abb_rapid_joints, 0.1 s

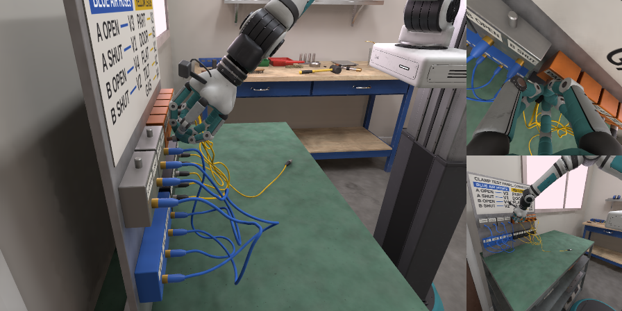R joints -37 55 72 130 -23 -2, 751 420 281, 64 10 -76, -9 -97 -21, 6, tips 0 -11 140, 7 -3 139, 4 7 138, -5 13 141, -11 -10 141. Torso joints 889. Base. Camera 638 1001 520, 1 -90 -45, -100 -1 1
MoveAbsJ [-36.6,54.8,72.5,130.1,-23.0,-2.3], vmax, fine, tool0;
g_MoveTo 5.6;
Set_thumb [0.0,-10.9,140.2];
Set_index [7.2,-3.3,138.8];
Set_middle [4.0,6.6,138.4];
Set_ring [-4.6,13.1,141.4];
Set_little [-11.1,-9.8,141.2];
Set_torso [889.1];
Set_base [0.0,0.0,0.0];

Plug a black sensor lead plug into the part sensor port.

MoveAbsJ [-36.5,55.0,72.1,130.4,-23.1,-2.7], vmax, fine, tool0;
g_MoveTo 0.0;
Set_thumb [0.0,1.1,132.1];
Set_index [-9.3,3.1,125.4];
Set_middle [-6.3,-8.7,125.3];
Set_ring [6.3,-8.8,123.4];
Set_little [9.3,4.1,123.8];
Set_base [0.2,0.1,0.0];
